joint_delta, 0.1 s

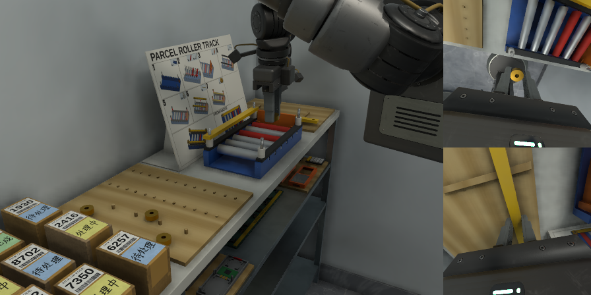R joints 100 14 -120 72 -66 18 -48, 620 -187 854, -1 0 -100, -29 96 0, 19. L joints 121 28 -105 141 -63 13 41, 362 154 981, 3 -10 -99, 29 -95 10, 26. Torso joints 680. Camera -162 825 1247, 66 -64 -38, -70 -72 0

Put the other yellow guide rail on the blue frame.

R533511533538463499582490 L501500500502500500502487
